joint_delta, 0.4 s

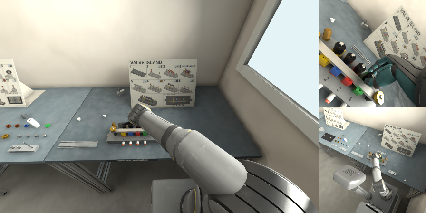R joints 14 -11 53 120 -23 40 57, 384 224 79, 1 0 -100, 100 -1 1, 16, tips 12 23 104, 18 51 106, 3 53 105. Torso joints 424. Base. Camera 21 157 550, 72 -2 -69, -3 -100 0

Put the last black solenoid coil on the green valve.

R500499501503499498502506t500497500i500503500m500504500 B500500500
